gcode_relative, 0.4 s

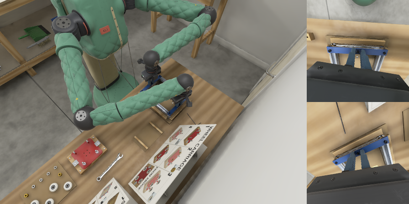R 797 -67 69, 0 0 -100, -24 -97 0, 16. L 576 -65 69, 0 0 -100, 18 98 0, 16. Base. Camera 1018 -549 974, -32 37 -87, 74 67 2

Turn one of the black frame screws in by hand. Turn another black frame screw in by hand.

T1 G91 G1 X-0.1 Y-0.2 Z-0.2 A-0.3 B-0.1 C46.4 S16.4
T2 G91 G1 X0.1 Y-0.3 Z-0.3 A-0.3 B-0.1 C37.1 S15.9
